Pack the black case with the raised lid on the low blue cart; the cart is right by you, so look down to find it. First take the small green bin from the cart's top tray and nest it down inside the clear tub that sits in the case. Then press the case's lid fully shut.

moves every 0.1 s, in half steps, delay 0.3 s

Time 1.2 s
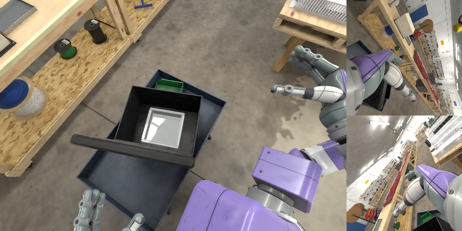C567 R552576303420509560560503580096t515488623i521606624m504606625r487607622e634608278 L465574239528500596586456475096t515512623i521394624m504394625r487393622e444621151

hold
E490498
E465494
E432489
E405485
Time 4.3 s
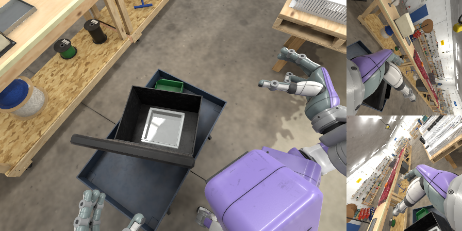C567 R549584311423517561563513576096t515491624i524602625m506603625r490540567e633607281 L465574239528500596586456475096t515512623i521394624m504394625r487393622e444621151

R467576572463512498500t500503500i500496500m500495500
R469576573463512498500t500501499m501495500r500500501
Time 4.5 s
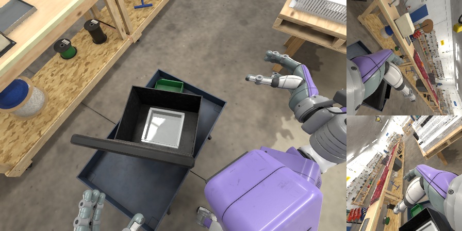C567 R545594320426527561567524571091t515495625i524600626m506602625r490540566e629605287 L465574239528500596586456475096t515512623i521394624m504394625r487393622e444621151

R469576573463512498500t500502500i500497500
R467576572466510498500t500503500i500496500m500495500
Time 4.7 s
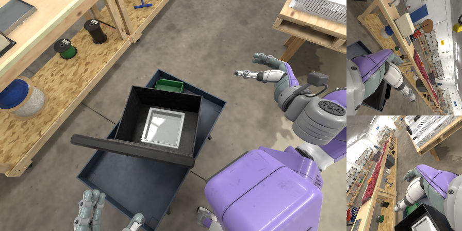C567 R541603327428535560569533564086t515498625i524597626m506600625r490540565e626604292 L465574239528500596586456475096t515512623i521394624m504394625r487393622e444621151

R467574572466510498500t500504500i500496500m500495500
R468576574465510499500i500496500m500495500
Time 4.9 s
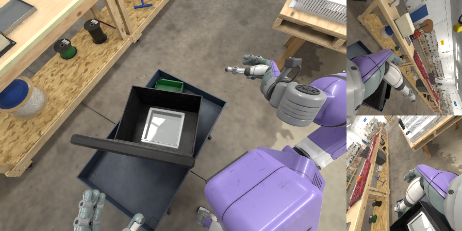C567 R538611335431544557572541556082t515499625i524595626m507596625r490540566e622604296 L465574239528500596586456475096t515512623i521394624m504394625r487393622e444621151

R468578574465512499500t500505500i500496500m500495500
R469576573465510499500i500496500m500495500
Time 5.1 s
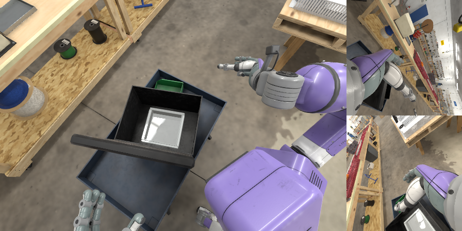C567 R536617341433549555574545550078t515500625i524593626m506594625r490540566e620604299 L465574239528500596586456475096t515512623i521394624m504394625r487393622e444621151

R466576573463510498500t500505500i500494500m500495500
R466574573465510499500t500508500i500496500m500495500
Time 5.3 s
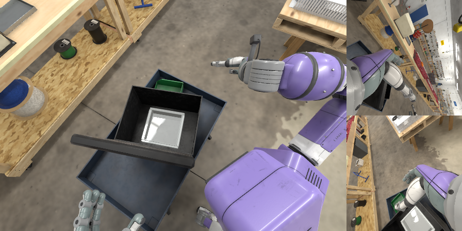C567 R531628350436558550576552538072t515504625i524590626m506590625r490540566e613605306 L465574239528500596586456475096t515512623i521394624m504394625r487393622e444621151

R465576575465510499500t500505500i500494500m500495500
R468574574467510501500m500495500
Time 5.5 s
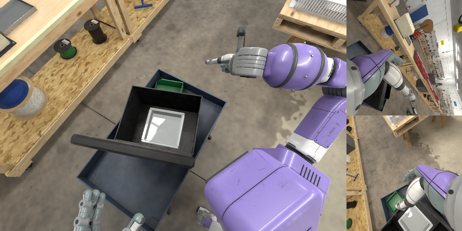C567 R528636358438565544578556528066t515506625i524587626m506587625r490540566e607605310 L465574239528500596586456475096t515512623i521394624m504394625r487393622e444621151

R468576574467510500500t500505500i500494500m500495500
R466576570468510499500t500508500m500495500
